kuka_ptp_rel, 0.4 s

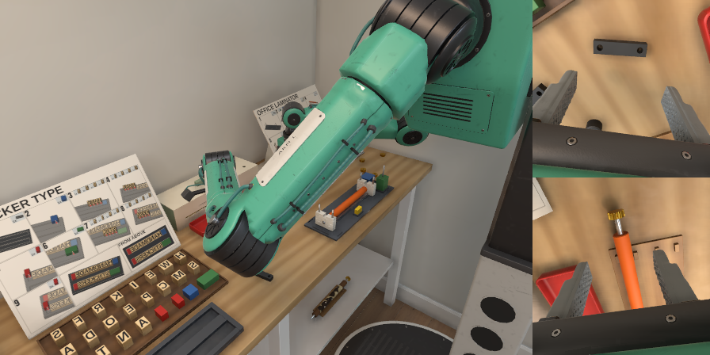R joints 26 6 -41 85 21 -101 136, 545 -47 101, 0 0 -100, -100 9 0, 62. L joints 24 41 -46 95 46 -84 88, 514 296 74, 0 -1 -100, 78 -63 0, 86. Torso joints 852. Base. Camera -131 801 694, 60 -63 -49, -74 -67 -5

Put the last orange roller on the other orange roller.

L: PTP_REL {A1 -0.59, A2 0.49, A3 1.85, A4 -1.77, A5 0.62, A6 0.57, A7 2.40}
